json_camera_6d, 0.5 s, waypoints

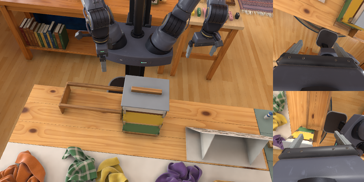R -155 -145 997, -6 57 82, -17 -81 56, 110. L 304 -177 1036, -6 57 82, -98 10 -14, 110. Camera 1122, 6 -57 -82
{"right": {"position": [-0.155, -0.145, 0.997], "rotation": [-0.983, 0.110, -0.144, -0.172, -0.812, 0.558], "gripper": 0.110}, "left": {"position": [0.304, -0.177, 1.036], "rotation": [0.164, 0.816, -0.554, -0.985, 0.102, -0.141], "gripper": 0.110}}

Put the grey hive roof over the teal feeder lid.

{"right": {"position": [-0.221, -0.161, 1.044], "rotation": [-0.966, 0.174, -0.190, -0.251, -0.801, 0.543], "gripper": 0.110}, "left": {"position": [0.304, -0.178, 1.036], "rotation": [0.164, 0.816, -0.555, -0.985, 0.101, -0.142], "gripper": 0.110}}
